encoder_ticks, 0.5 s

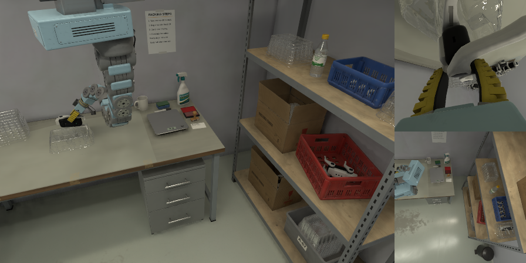R joints -82 7 -3 23 36 -31 -59, -42 595 160, -62 34 -71, -48 -88 0, 51. Torso joints 360. Base. Camera -246 -1066 1043, 48 67 -56, 81 -58 0
1117,2133,2014,2307,2456,1694,1371,51,360,0,0,2048

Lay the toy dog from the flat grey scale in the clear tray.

1106,2166,2014,2264,2492,1686,1240,42,360,0,0,2048
